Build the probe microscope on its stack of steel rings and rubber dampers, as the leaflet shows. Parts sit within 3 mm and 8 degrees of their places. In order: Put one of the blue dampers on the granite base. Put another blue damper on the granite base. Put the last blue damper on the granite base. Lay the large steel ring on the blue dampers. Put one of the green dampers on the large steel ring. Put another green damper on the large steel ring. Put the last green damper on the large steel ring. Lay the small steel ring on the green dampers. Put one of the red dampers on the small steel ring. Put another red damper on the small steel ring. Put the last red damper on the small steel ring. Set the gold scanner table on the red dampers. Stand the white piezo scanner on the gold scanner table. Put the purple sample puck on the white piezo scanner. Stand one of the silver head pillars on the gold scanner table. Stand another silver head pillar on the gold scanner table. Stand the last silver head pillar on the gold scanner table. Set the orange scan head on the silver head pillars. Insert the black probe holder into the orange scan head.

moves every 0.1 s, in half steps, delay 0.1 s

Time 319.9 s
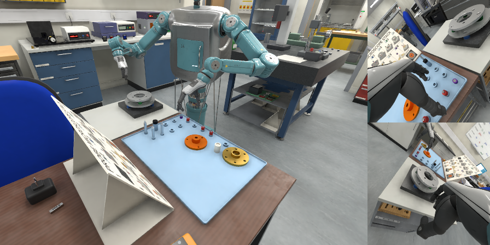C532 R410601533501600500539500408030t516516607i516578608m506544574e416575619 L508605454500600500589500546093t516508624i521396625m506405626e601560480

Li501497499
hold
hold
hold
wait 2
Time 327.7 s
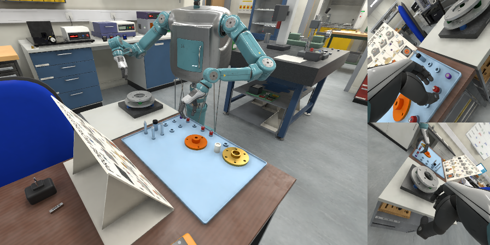C532 R410601533501600500539500408030t516516607i516578608m506544574e416575619 L508618455500600499588500547032t515477624i523430625m506429625e600565484

L500518500e498500498
L500514500
L500510500
hold
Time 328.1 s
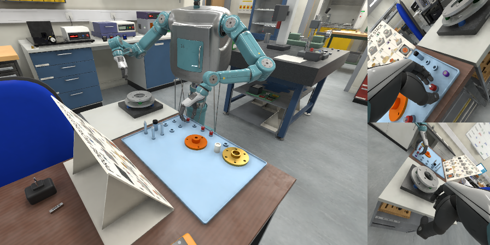C532 R410601533501600500539500408030t516516607i516578608m506544574e416576619 L508622455500600499588500547032t515477624i523430625m506429625e600565484

hold
Lt500498500i500502500m500502500
Lt500495500i500504500m500505500
hold
Lt500496500i500504500m500505500
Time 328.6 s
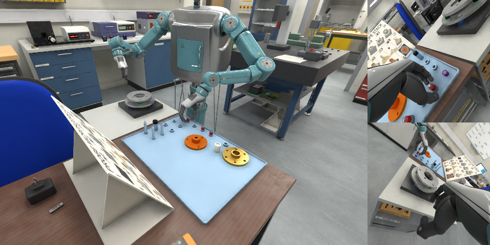C532 R410601533501600500539500408030t516516607i516578608m506544574e416575619 L508622455500600499588500547029t515475624i523431625m506431625e600566484

Lt500496500i500504500m500505500
Lt500496500i500504500m500505500
Lt500496500i500504500m500505500
Lt500496500i500504500m500505500
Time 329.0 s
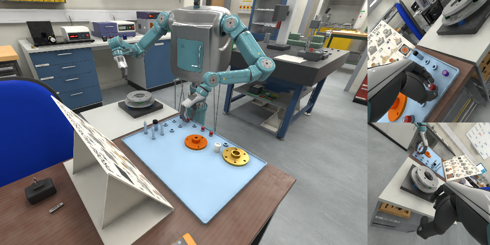C532 R410601533501600500539500408030t516516607i516578608m506544574e416575619 L508622455500600499588500547018t515470624i523436625m506437625e600566484

Lt500496500i500504500m500505500
Lt500496500i500505500m500505500
Lt499500500i500505500m500505500
Lt500498499i500501499m500501499
